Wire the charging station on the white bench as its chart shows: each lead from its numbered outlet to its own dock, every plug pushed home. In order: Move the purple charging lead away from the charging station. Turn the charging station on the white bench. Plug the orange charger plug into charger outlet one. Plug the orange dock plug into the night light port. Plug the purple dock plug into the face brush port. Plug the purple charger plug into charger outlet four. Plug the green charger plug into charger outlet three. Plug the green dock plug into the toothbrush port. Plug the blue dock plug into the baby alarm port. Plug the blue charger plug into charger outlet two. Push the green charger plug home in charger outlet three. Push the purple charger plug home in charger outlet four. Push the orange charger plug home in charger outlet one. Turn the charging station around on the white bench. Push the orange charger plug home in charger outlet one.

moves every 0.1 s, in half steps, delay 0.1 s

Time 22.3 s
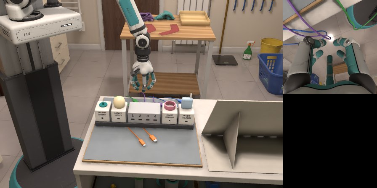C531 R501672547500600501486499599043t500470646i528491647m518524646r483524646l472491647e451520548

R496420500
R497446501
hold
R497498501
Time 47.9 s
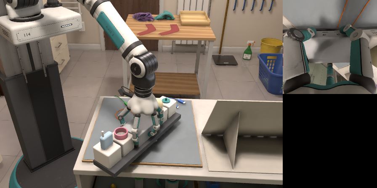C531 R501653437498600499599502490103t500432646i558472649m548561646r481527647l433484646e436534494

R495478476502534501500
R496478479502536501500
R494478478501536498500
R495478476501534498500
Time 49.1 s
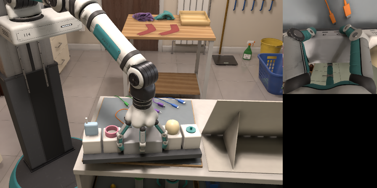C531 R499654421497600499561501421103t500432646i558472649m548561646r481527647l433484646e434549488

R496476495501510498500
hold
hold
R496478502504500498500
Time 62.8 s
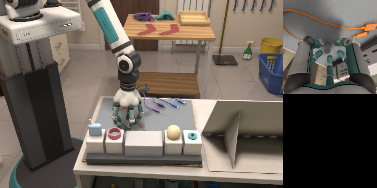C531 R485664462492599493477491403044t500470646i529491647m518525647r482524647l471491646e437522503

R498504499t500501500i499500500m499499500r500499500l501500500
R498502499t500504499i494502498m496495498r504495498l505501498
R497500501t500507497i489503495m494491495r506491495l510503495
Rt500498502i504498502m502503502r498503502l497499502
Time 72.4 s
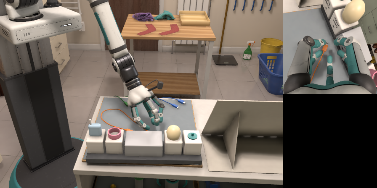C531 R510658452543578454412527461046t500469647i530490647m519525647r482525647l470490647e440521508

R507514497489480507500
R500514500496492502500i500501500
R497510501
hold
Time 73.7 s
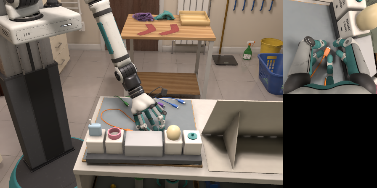C531 R514666451546576455416520449035t500473645i524492645m515520645r486520645l476492645e442529506

R495506504t500502501i499500502m500499502r500499502l500500502
R491504507t500504501i497501501m498497501r501497501l503501501
R491504507t500506500i496501500m497496500r498500500l499500500
R492504505i495502500m497496500
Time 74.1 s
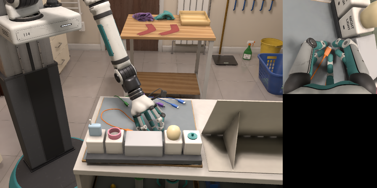C531 R513668452546576454416520449031t500476647i523493647m514519647r487520647l477491647e443530506

R493504503t500506500i495502500m496496500l497501500
Rt500505500i495502500m497496500
Rt500502499i497501498m498497498r500498500l501503500
Rt500503497i494502496m496495496r502494498l505504498
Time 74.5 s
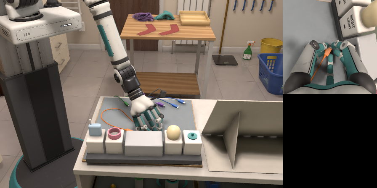C531 R513668452546576454416520449023t500483647i517494647m510514647r488520645l478491645e443531506

Rt500505495i490503493m494492493r505490495l510506495
Rt500507495i490503493m494491493r505488494l511506494
Rt500505497i493502495
Ri496502498m498496498r502490496
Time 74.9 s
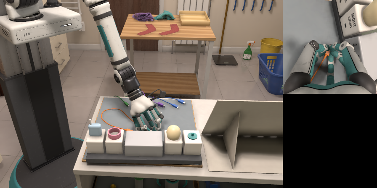C531 R513669452546576455416520449011t500488642i510496641m505508641r493517643l484490643e443531506

hold
hold
hold
hold
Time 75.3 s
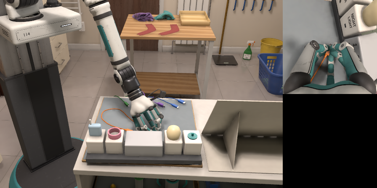C531 R513669452546576454416520449010t500488642i509496641m504508641r493517644l485490643e443531506

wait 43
R497496501
R497490501
R497484501
R497474501
R497468501
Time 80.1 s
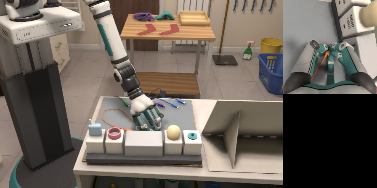C531 R513667452546576454416520449010t500488642i509496641m504508641r493517644l485490643e443529506

R498478499
R496492500
hold
hold
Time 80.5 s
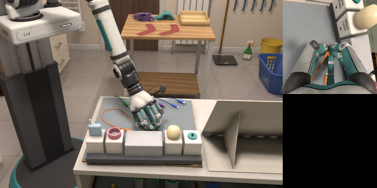C531 R513663452546576454416520449010t500488642i509496641m504508641r493517644l485490643e442526507

hold
R497492501500502500500
R499488502498506499500
R500486500498512496500
R500488500494520494500
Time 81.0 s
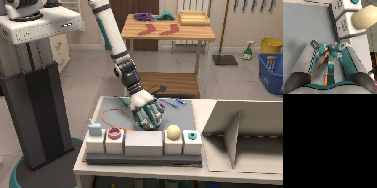C531 R513662452545576453415520451010t500488642i509496641m504508641r493517644l485490643e442525507

R502490501491528495500
R503492502489536496500
R503494499489540496500
R502496501490542497500
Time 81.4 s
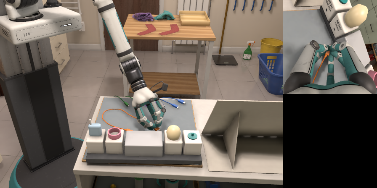C531 R513660452537571441408521468010t500488642i509496641m504508641r493517644l485490643e445527512

R502496501494544499500
R502494501496546500500
R502496497500546500500
R502498492503544499500
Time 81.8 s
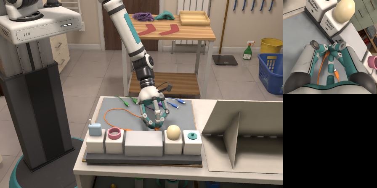C531 R514660451517568428402522498010t500488642i509496641m504508641r493517644l485490643e450533518

R501502487505534499500
R499504483505524499500
R497504482504512498500
R497504486501504498500
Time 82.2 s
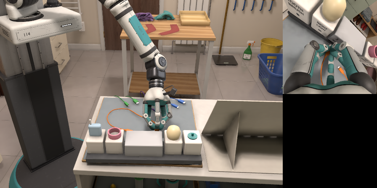C531 R514660449498570429405522524010t500488642i509496641m504508641r493517644l485490643e452540518

hold
hold
R497498501500500500500
hold
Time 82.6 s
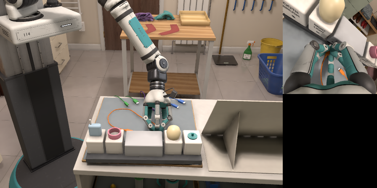C531 R514661447497570429406522525010t500488642i509496641m504508641r493517644l485490643e452541517

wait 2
R495500497
R493502496
R494504494
R495502492
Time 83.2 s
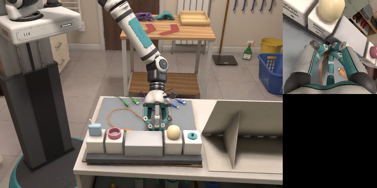C531 R514662446497571429406522525010t500488642i509496641m504508641r493517644l485490643e452542517

hold
hold
hold
hold
hold
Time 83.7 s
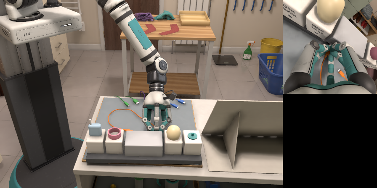C531 R514662445497571429406522525010t500488642i509496641m504508641r493517644l485490643e452542516

R499498502
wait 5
R497496498
hold
hold
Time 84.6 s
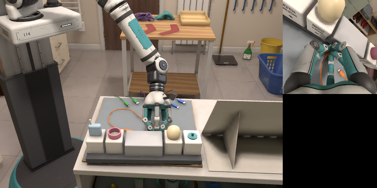C531 R514662445497570429406522525010t500488642i509496641m504508641r493517644l485490643e452542516

R498498499
hold
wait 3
R496494500
R497492498
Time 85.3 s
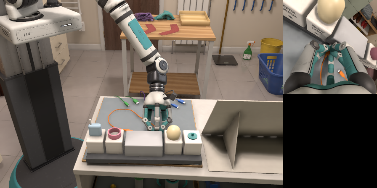C531 R514662445497571429406522525010t500488642i509496641m504508641r493517644l485490643e452543516

R497492498
R497492498
R497492498
R497492498
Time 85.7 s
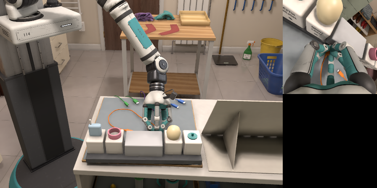C531 R514661445497571429406522525010t500488642i509496641m504508641r493517644l485490643e452542516

R497492498
R497492501
hold
hold
